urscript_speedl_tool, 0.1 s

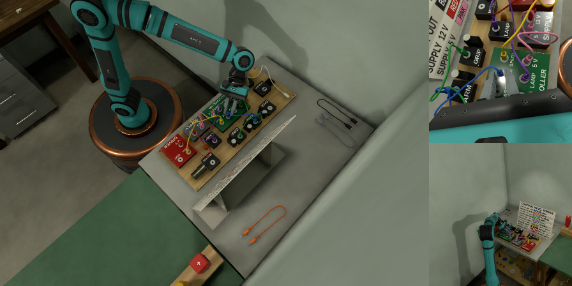R -7 972 606, -25 77 -58, -92 -1 39, 20. Camera 1019, -6 90 43, 100 7 0

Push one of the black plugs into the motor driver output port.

speedl(in_tool([0.026, -0.007, -0.064, 0.00, 0.00, 0.00]), a=5)
rq_move(209)
